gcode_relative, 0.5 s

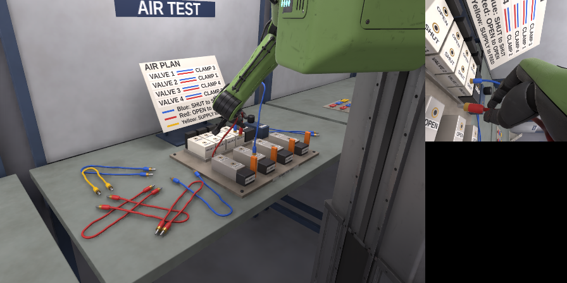R 32 -558 1012, -67 -35 -65, 28 -94 21, 0, tips 19 37 125, 21 56 126, 6 32 90, -10 39 106. Base. Camera 307 394 1361, -16 -91 -39, -98 17 0

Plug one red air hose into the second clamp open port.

G91 G1 X-3.5 Y1.3 Z-9.4 A1.0 B0.5 C-1.1 S0.0
